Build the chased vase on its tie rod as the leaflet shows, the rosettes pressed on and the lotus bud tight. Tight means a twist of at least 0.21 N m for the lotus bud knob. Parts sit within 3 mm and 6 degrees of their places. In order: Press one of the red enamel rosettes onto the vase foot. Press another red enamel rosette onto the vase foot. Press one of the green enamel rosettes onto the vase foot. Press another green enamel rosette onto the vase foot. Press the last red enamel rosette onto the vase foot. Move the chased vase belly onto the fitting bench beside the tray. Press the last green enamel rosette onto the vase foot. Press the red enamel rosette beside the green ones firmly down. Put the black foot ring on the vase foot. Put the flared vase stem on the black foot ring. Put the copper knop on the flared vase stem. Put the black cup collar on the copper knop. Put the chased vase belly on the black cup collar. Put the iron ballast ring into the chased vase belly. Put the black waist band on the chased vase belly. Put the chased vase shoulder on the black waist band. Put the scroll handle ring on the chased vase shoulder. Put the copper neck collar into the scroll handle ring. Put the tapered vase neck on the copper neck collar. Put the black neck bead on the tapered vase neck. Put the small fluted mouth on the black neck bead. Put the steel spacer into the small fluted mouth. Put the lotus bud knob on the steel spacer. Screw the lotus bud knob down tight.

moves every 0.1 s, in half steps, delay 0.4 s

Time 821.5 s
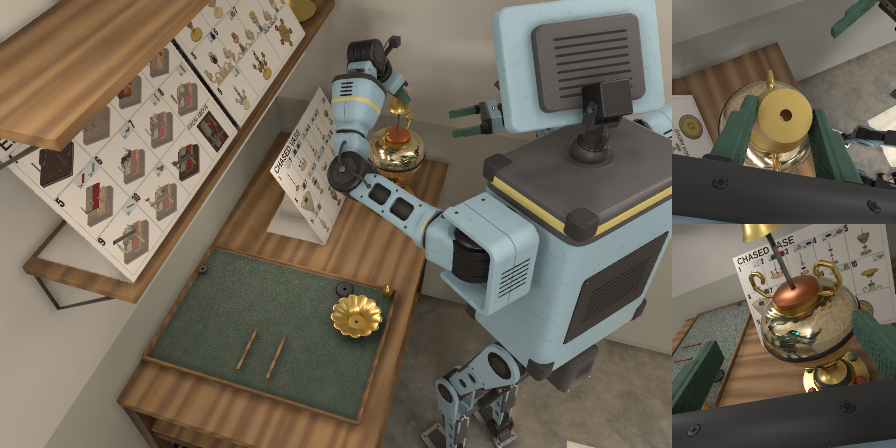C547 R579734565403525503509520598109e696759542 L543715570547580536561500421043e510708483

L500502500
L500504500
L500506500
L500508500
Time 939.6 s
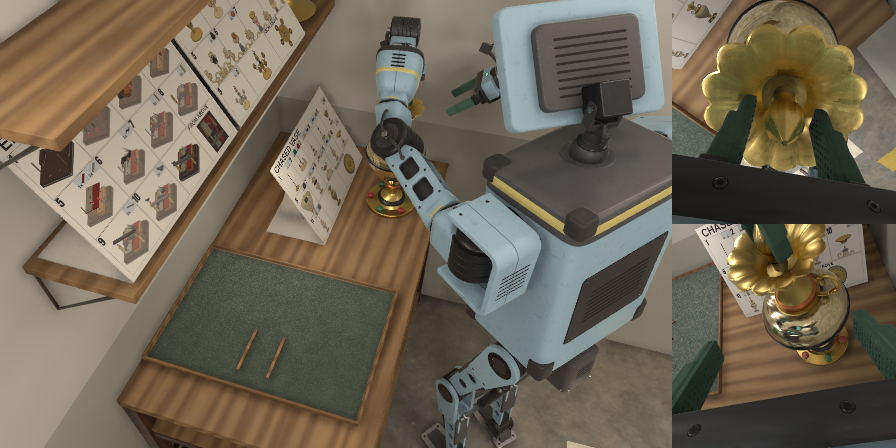C547 R576714562422561512527517595109e672736563 L543722569501600499596499527046e534698499

hold
L500500500500500500495
hold
L500500500500500500495
hold
L500500500500500500495
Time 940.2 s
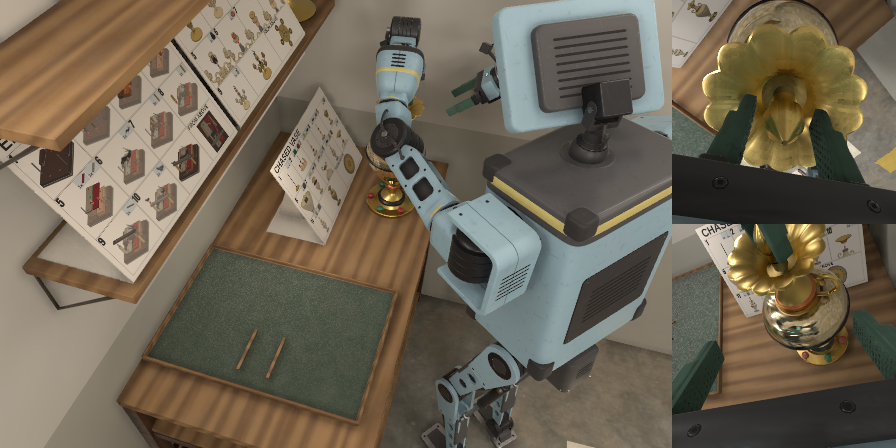C547 R576714562422561512527517595109e672735563 L543722569501600499596499527045e534698499

hold
L500500500500500500495
hold
L500500500500500500495
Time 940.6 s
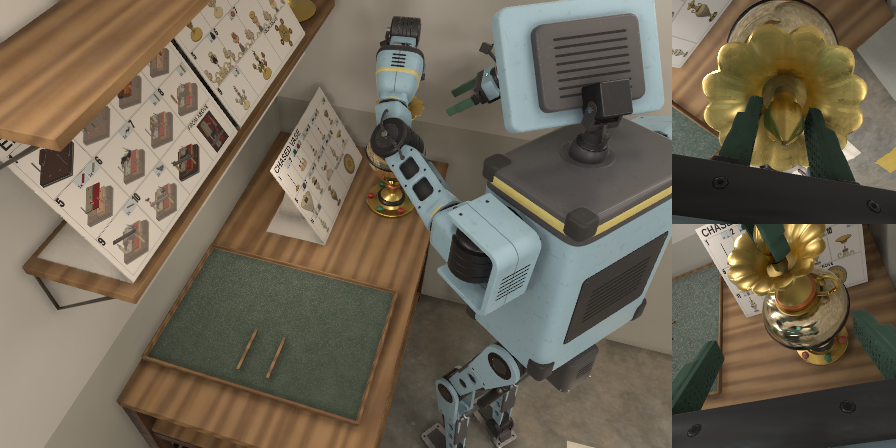C547 R576714562422561512527517595109e672735563 L543722569501600499596499527031e534698499

hold
L500500500500500500504
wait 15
L500500500500510500500
L500500500500540500500
L500500500500566500500
L500500500500578500500
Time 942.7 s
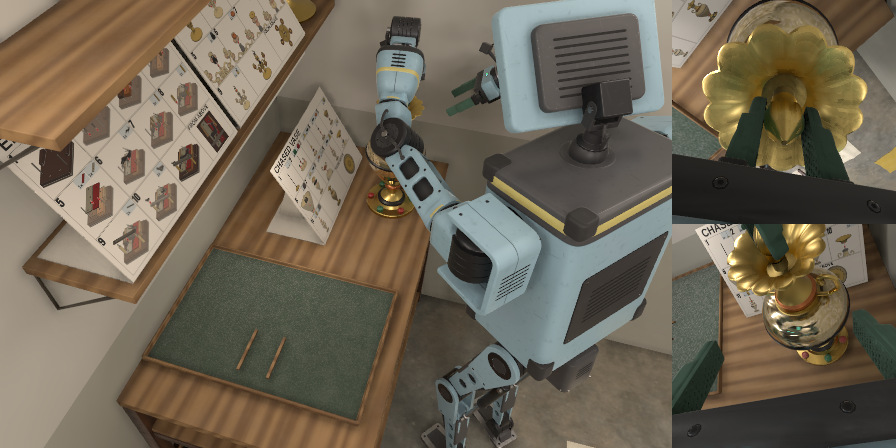C547 R576714562422561512527517595109e672735563 L543722569501600499596499527030e534698499

L500500500500580500500
L500500500500578500500
L500500500500578500500
L500500500500580500500
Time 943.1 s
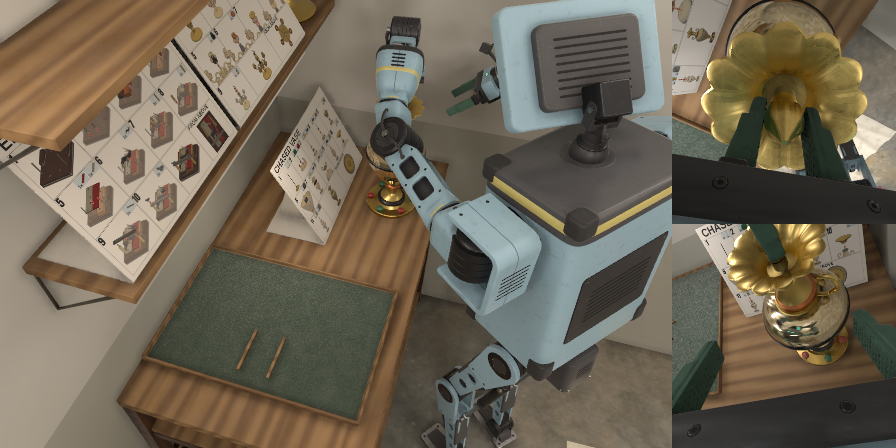C547 R576714562422561512527517595109e672735563 L543722569501600499599499485030e534697499

L500500500500580500500
L500500500500580500500
L500500500500578500500
L500500500500578500500
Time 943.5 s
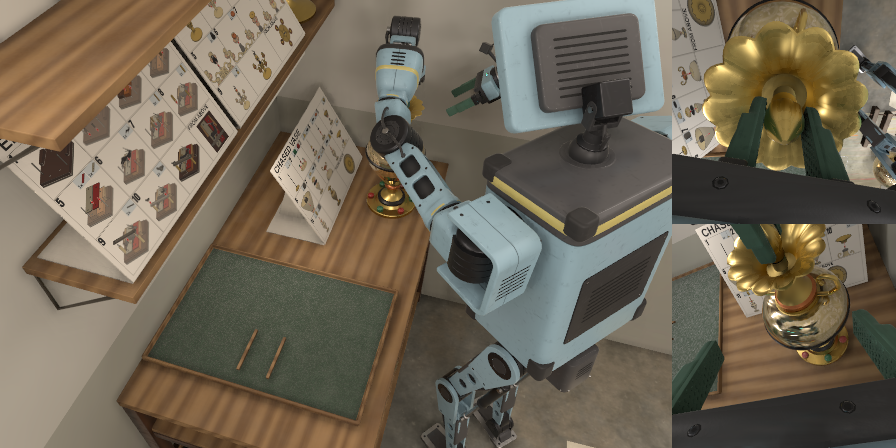C547 R576714562422561512527517595109e672736563 L542722570500600499573499432030e534696499

L500500500500580500500
L500500500500580500500
L500500500500578500500
L500500500500578500500
